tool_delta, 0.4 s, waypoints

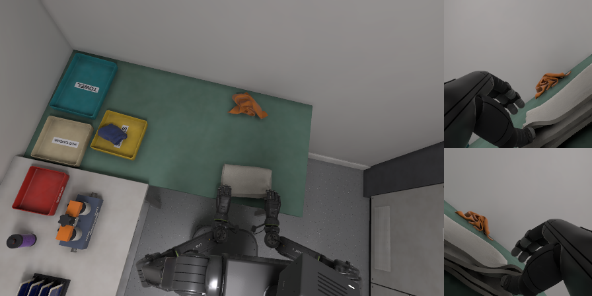R 341 1167 148, 3 67 74, 8 -74 67, 28, tips 13 19 105, 18 59 105, 3 60 105, -11 60 102, -23 62 92. L 154 1164 162, 14 67 72, -6 74 -67, 28, tips 13 -19 104, 17 -60 105, 3 -60 105, -10 -60 102, -23 -61 91. Base. Camera 1213, 10 95 30, 99 -11 0

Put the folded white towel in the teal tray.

R499504465503500499501t500500500i500500500m500501500r500500500l500500500 L499496470498501501501t500500500i500500500m500499500r500500500l499500500 B500500500
